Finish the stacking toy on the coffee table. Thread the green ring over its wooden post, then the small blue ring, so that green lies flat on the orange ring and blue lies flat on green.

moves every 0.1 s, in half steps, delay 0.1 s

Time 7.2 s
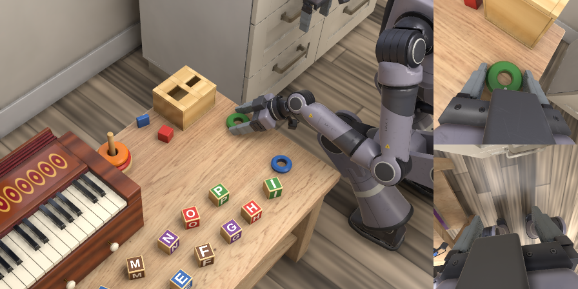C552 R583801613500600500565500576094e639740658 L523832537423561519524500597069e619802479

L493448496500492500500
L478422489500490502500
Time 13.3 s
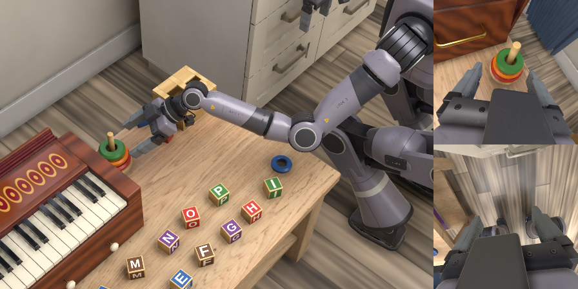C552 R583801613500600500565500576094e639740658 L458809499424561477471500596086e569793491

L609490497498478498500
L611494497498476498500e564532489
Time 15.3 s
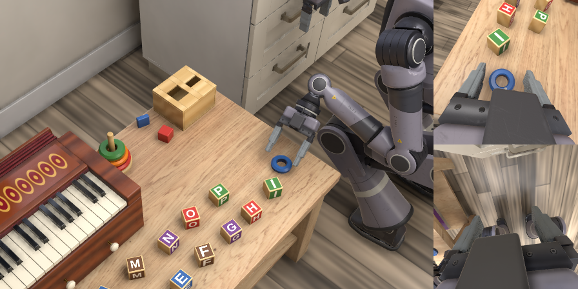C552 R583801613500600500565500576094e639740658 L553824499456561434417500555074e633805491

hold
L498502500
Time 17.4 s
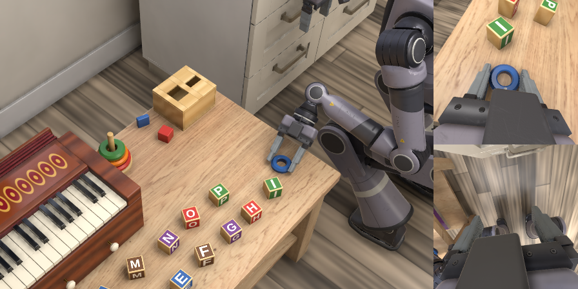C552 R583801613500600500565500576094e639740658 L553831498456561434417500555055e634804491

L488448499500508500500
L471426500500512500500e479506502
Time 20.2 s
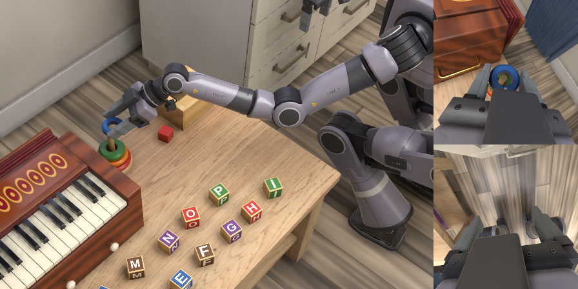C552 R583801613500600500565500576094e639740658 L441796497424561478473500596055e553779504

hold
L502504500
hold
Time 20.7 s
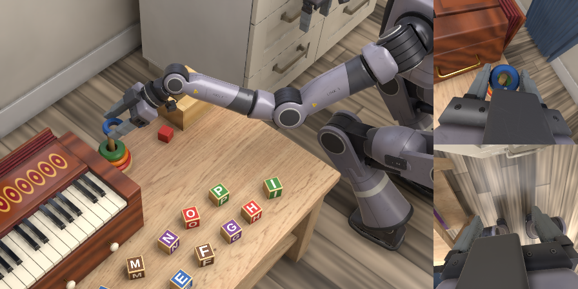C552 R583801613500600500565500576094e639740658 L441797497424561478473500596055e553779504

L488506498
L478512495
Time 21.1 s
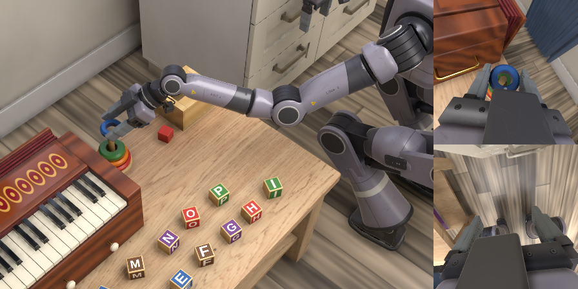C552 R583801613500600500565500576094e639740658 L438798497424561478473500596055e551777505

L500544500
L500552500
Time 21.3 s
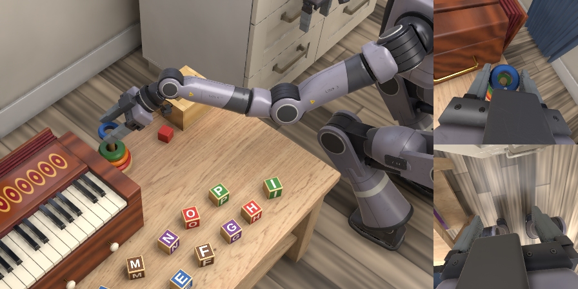C552 R583801613500600500565500576094e639740658 L438802497424561478473500596055e551778506

L500552500
L502544500
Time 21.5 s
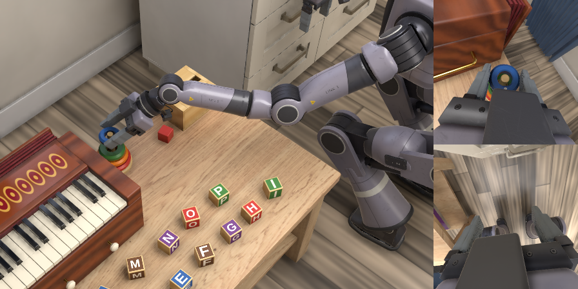C552 R583801613500600500565500576094e639740658 L438808497424561478473500596055e552778506

L502532500
L500520500500500500519
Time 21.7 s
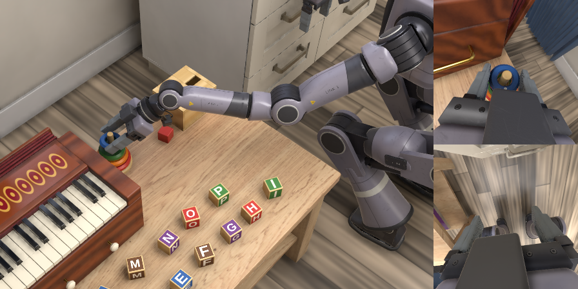C552 R583801613500600500565500576094e639740658 L438812497424561478473500596055e552779506

L500510500
hold
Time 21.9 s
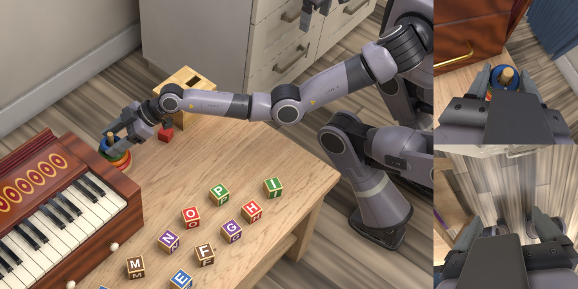C552 R583801613500600500565500576094e639740658 L438814497424561478473500596055e552779506

L500500500
hold
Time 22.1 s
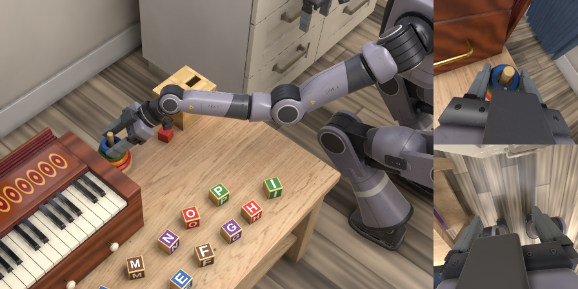C552 R583801613500600500565500576094e639740658 L438814497424561478473500596055e552779506

hold
hold
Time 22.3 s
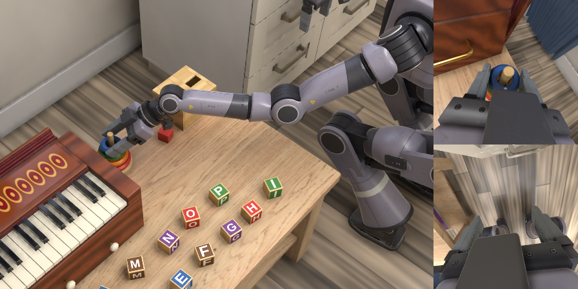C552 R583801613500600500565500576094e639740658 L438814497424561478473500596067e552779507

hold
hold
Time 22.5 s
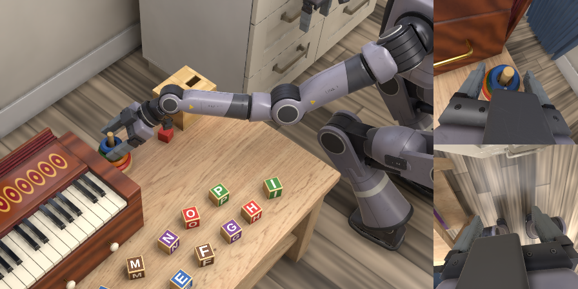C552 R583801613500600500565500576094e639740658 L438814497424561478473500596074e552779507

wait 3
L500498498
hold
hold
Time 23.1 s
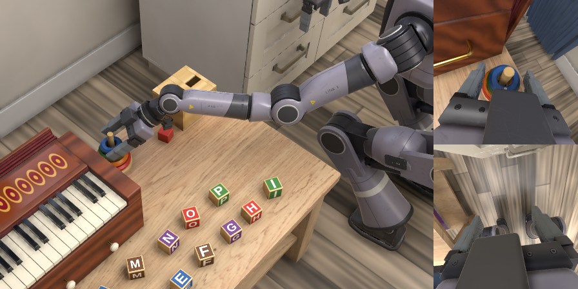C552 R583801613500600500565500576094e639740658 L438814496424561478473500596074e552779506

hold
L515480505
L535458509
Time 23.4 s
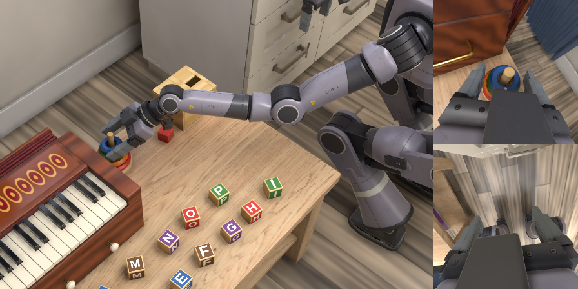C552 R583801613500600500565500576094e639740658 L438813496424561478473500596074e553780506

L558438516
L572428519500500500520
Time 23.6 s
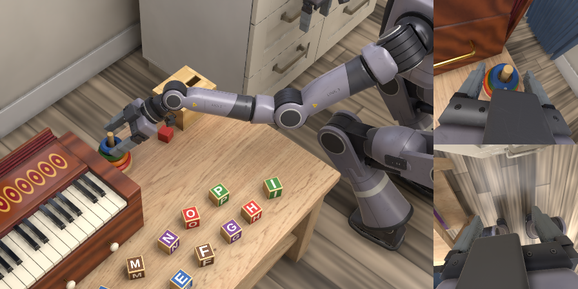C552 R583801613500600500565500576094e639740658 L443808498424561478473500596074e557785503

L579424521e541536472
L579430521
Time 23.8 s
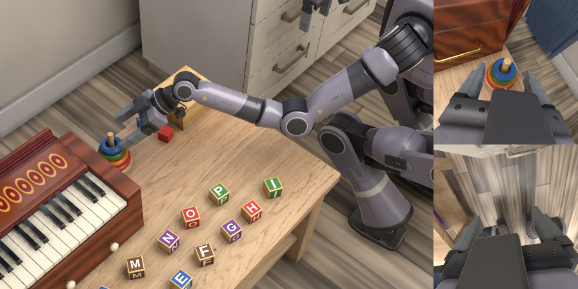C552 R583801613500600500565500576094e639740658 L451800500423561479473500596074e562789501

L570444519
L556458516
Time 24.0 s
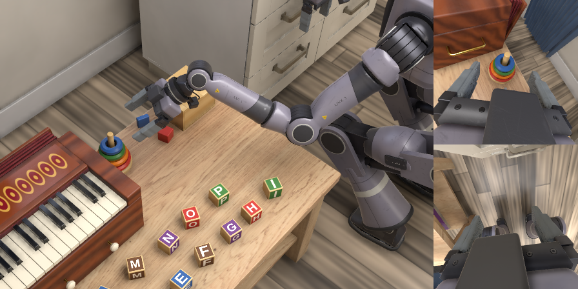C552 R583801613500600500565500576094e639740658 L459793503423560479473500596094e565791499

L533478509
L512492502
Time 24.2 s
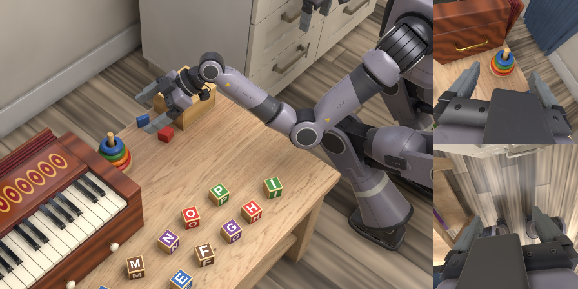C552 R583801613500600500565500576094e639740658 L464789504423561479473500596094e566792499

hold
hold
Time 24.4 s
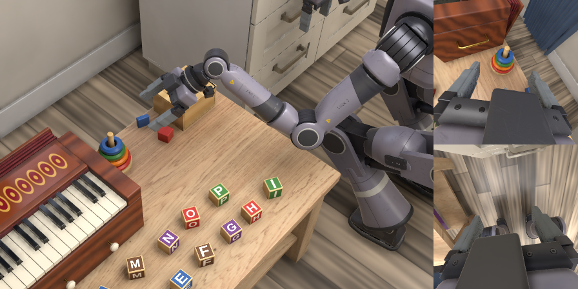C552 R583801613500600500565500576094e639740658 L464789504423561479473500596094e566792499

hold
hold
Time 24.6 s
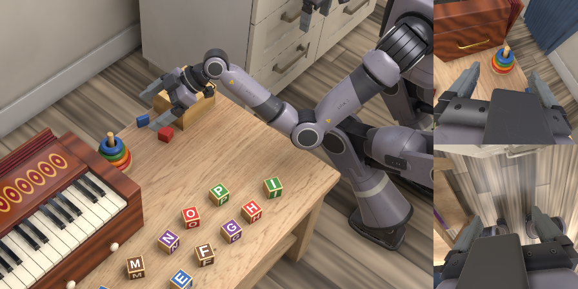C552 R583801613500600500565500576094e639740658 L464789504424561478473500596094e566792499

hold
hold
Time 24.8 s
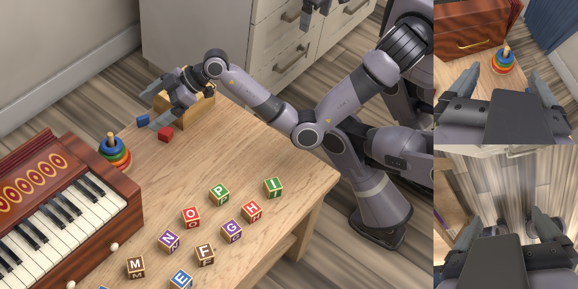C552 R583801613500600500565500576094e639740658 L464789504424561478473500596094e566792499

hold
hold
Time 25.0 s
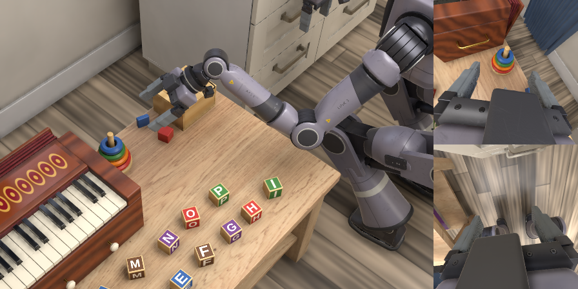C552 R583801613500600500565500576094e639740658 L464789504424561478473500596094e566792499

done
